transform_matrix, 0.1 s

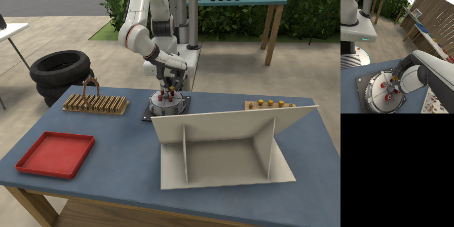R 507 128 106, -1 0 -100, -64 77 0, 13, tips 22 48 177, 34 83 178, 9 83 178, -15 61 79, -31 59 72. Base. Camera 1304 315 636, -75 -19 -64, -19 98 -7
matrix: -0.768 -0.640 -0.010 0.507 -0.640 0.768 -0.003 0.128 0.010 0.004 -1.000 0.106; gripper: 0.013; thumb: 0.022 0.048 0.177; index: 0.034 0.083 0.178; middle: 0.009 0.083 0.178; ring: -0.015 0.061 0.079; little: -0.031 0.059 0.072
base: 0.000 0.000 0.000

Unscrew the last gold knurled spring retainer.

matrix: -0.768 -0.640 -0.011 0.507 -0.640 0.768 -0.005 0.128 0.012 0.003 -1.000 0.106; gripper: 0.020; thumb: 0.022 0.046 0.177; index: 0.034 0.086 0.178; middle: 0.009 0.086 0.178; little: -0.030 0.059 0.073
